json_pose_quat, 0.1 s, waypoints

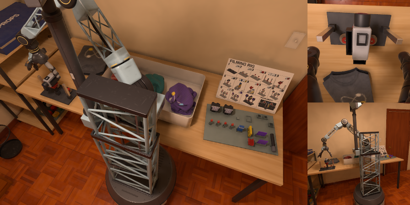R 150 709 243, 1 3 -100, 3 100 3, 152, tips 0 -88 177, 30 118 163, 0 89 178, -30 117 163. Base. Camera -507 -310 1181, 57 22 -79, 36 -93 0
{"arm": {"position": [0.150, 0.709, 0.243], "rotation": [0.005, 0.014, 1.000, 0.014], "gripper": 0.152, "thumb": [0.000, -0.088, 0.177], "index": [0.030, 0.118, 0.163], "middle": [0.000, 0.089, 0.178], "ring": [-0.030, 0.117, 0.163]}, "base": [0.000, 0.000, 0.000]}

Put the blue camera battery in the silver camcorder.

{"arm": {"position": [0.150, 0.710, 0.243], "rotation": [-0.002, 0.010, 1.000, 0.014], "thumb": [0.000, -0.092, 0.176], "index": [0.030, 0.124, 0.157], "middle": [0.000, 0.090, 0.178], "ring": [-0.030, 0.124, 0.158]}, "base": [0.000, 0.000, 0.001]}
